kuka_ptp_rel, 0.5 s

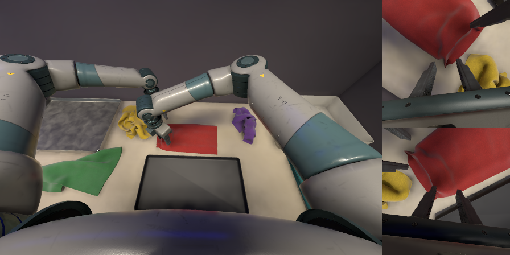R joints 84 -7 -107 95 -102 78 -37, 468 151 69, 8 -6 -99, -62 -79 0, 49. L joints 87 35 -110 96 90 -67 -71, 595 187 63, -8 -7 -99, -75 66 1, 50. Torso joints 766. Base. Camera 128 6 679, 56 2 -83, 3 -100 0

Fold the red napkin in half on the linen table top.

R: PTP_REL {A1 2.23, A2 11.88, A3 0.34, A4 9.13, A5 2.94, A6 -3.07, A7 -21.86}
L: PTP_REL {A1 1.98, A2 0.30, A3 -0.97, A4 6.60, A5 -5.51, A6 -1.33, A7 17.94}
